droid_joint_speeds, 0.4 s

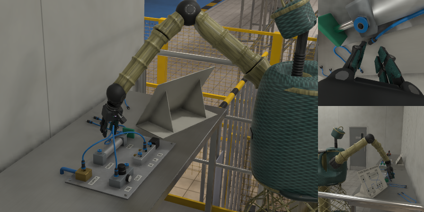R joints 131 14 25 98 -69 -50 -66, 825 -195 58, 21 -30 -93, 83 55 1, 35. Torso joints 638. Base. Camera 526 1764 1036, 3 -92 -40, -100 -5 3

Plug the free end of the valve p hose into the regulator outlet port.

[-0.06, -0.03, -0.03, 0.00, -0.08, 0.04, 0.11, 0.70, 0.001, 0.000, 0.000, 0.000]
